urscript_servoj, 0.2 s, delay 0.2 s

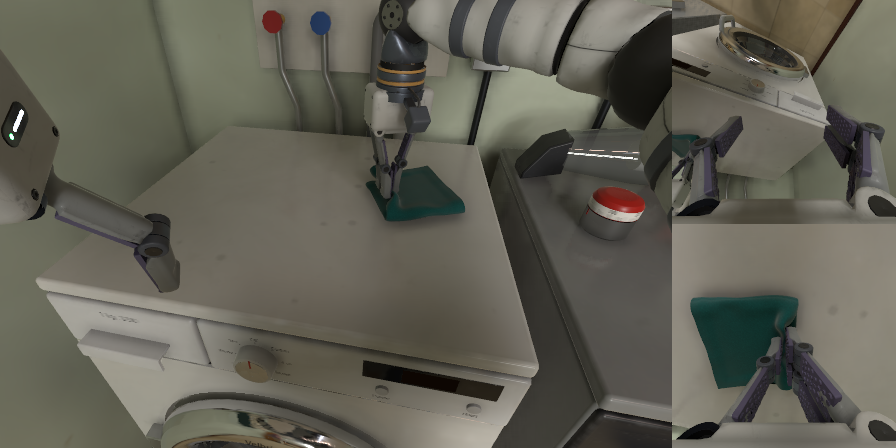R joints 137 51 65 69 -73 -93 37, 493 -386 894, 0 0 -100, 38 93 1, 4. L joints 138 20 105 111 -76 -97 75, 344 6 1010, 32 -12 -94, 34 94 0, 99. Torso joints 390. Camera 130 -48 1167, 68 -44 -59, -55 -84 0
servoj([2.3920, 0.8834, 1.1432, 1.1970, -1.2772, -1.6200, 0.6465]) # right
rq_move(246) # right
servoj([2.4079, 0.3465, 1.8364, 1.9426, -1.3241, -1.6933, 1.3144]) # left
rq_move(45) # left
set_torso([0.390])

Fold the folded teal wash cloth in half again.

servoj([2.3908, 0.8916, 1.1390, 1.2206, -1.2793, -1.6097, 0.6599]) # right
rq_move(221) # right
